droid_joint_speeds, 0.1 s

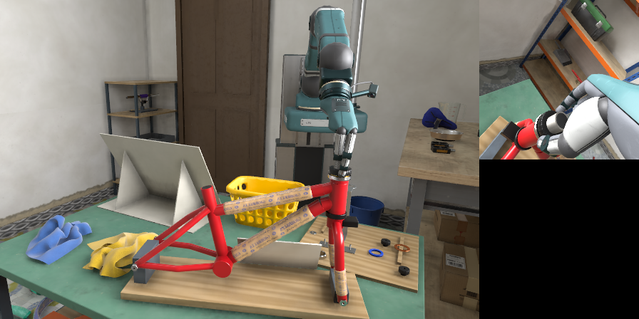R joints 5 51 65 28 0, 794 -47 1047, 0 0 -100, 100 -9 0, 27, tips 17 17 124, 14 75 125, 6 45 71. Torso joints 702. Base. Camera 1470 -212 1234, -97 -6 -26, -6 100 2

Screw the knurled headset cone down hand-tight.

[0.00, 0.00, 0.00, 0.00, 0.00, 0.70, -0.088, 0.020, 0.002, 0.078, -0.015, -0.001, 0.000, 0.000, 0.000, 0.000, 0.000, 0.000, 0.00]
